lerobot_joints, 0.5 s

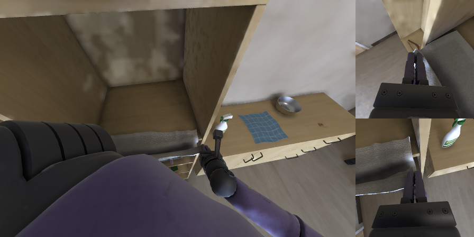R joints 34 27 -88 116 -7 -62 -118, 275 52 1293, 60 45 -66, 60 -80 0, 3. L joints -56 -18 37 132 -33 -63 -105, -39 385 1291, -20 77 -61, 98 16 -13, 3. Torso joints 836. Head 35 55. Camera 71 42 1749, 47 33 -82, 57 -82 0
{"right_j1.pos": 33.8, "right_j2.pos": 27.4, "right_j3.pos": -88.3, "right_j4.pos": 116.4, "right_j5.pos": -6.7, "right_j6.pos": -62.0, "right_j7.pos": -118.0, "right_grip.pos": 4, "left_j1.pos": -55.6, "left_j2.pos": -17.6, "left_j3.pos": 36.6, "left_j4.pos": 131.8, "left_j5.pos": -32.9, "left_j6.pos": -62.7, "left_j7.pos": -104.5, "left_grip.pos": 4, "t1.pos": 836.3, "pan.pos": 34.9, "tilt.pos": 55.0}

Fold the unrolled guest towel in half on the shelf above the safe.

{"right_j1.pos": 33.8, "right_j2.pos": 27.2, "right_j3.pos": -88.3, "right_j4.pos": 116.1, "right_j5.pos": -6.6, "right_j6.pos": -61.9, "right_j7.pos": -118.1, "right_grip.pos": 0, "left_j1.pos": -55.4, "left_j2.pos": -17.2, "left_j3.pos": 36.9, "left_j4.pos": 131.7, "left_j5.pos": -32.6, "left_j6.pos": -63.0, "left_j7.pos": -104.7, "left_grip.pos": 1, "t1.pos": 836.3, "pan.pos": 34.9, "tilt.pos": 55.0}
